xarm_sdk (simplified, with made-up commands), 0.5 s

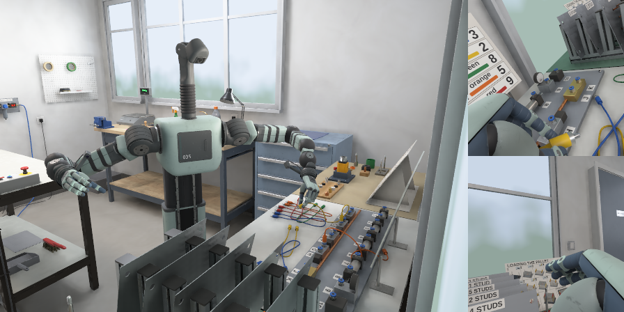R 446 -390 322, 56 72 -41, 81 -37 45, 81, tips 13 -10 103, 18 89 104, 3 90 105, -11 90 102. L 443 316 147, 10 -46 -88, -99 6 -15, 2, tips 13 -28 104, 13 -49 105, 6 -38 53, -8 -36 47. Base. Camera 1384 -378 632, -89 39 -25, 40 91 -1
right.set_servo_cartesian([446.5, -389.6, 321.8, 132.0, -52.5, 106.7])
right.set_gripper_position(850)
right.move_thumb(12.5, -10.3, 103.3)
right.move_index(17.7, 89.0, 104.3)
right.move_middle(3.3, 89.6, 105.3)
right.move_ring(-10.5, 89.9, 102.2)
left.set_servo_cartesian([443.2, 316.2, 147.0, -170.6, -26.8, -97.7])
left.set_gripper_position(26)
left.move_thumb(12.8, -28.5, 104.4)
left.move_index(13.2, -49.2, 105.3)
left.move_middle(5.7, -37.8, 52.8)
left.move_ring(-8.3, -35.6, 47.0)
base.move(0.0, 0.0, 0.0)

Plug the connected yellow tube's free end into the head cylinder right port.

right.set_servo_cartesian([447.0, -389.8, 321.6, 132.1, -52.5, 106.6])
left.set_servo_cartesian([453.2, 386.9, 210.2, -168.0, -8.9, -97.8])
left.set_gripper_position(0)
left.move_thumb(14.9, -45.2, 97.9)
left.move_index(16.1, -32.9, 98.6)
left.move_middle(5.6, -37.3, 53.4)
left.move_ring(-8.3, -35.6, 46.9)
